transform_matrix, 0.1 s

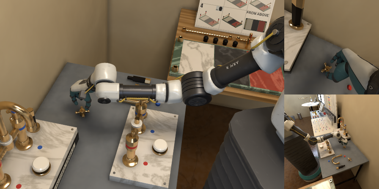R 537 -489 66, 0 0 -100, 74 -68 0, 21, tips 15 22 125, 15 72 126, 6 44 74, -10 40 66, -21 39 59. Base. Camera 551 370 938, -21 -70 -69, -97 21 8
matrix: 0.678 0.735 0.000 0.537 0.735 -0.678 -0.001 -0.489 0.000 0.001 -1.000 0.066; gripper: 0.021; thumb: 0.015 0.022 0.125; index: 0.015 0.072 0.126; middle: 0.006 0.044 0.074; ring: -0.010 0.040 0.066; little: -0.021 0.039 0.059
base: 0.000 0.000 0.000

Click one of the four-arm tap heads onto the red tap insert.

matrix: 0.671 0.741 -0.001 0.536 0.741 -0.671 0.000 -0.495 0.000 -0.001 -1.000 0.059; gripper: 0.020; index: 0.015 0.072 0.125; middle: 0.006 0.043 0.074; little: -0.021 0.038 0.059
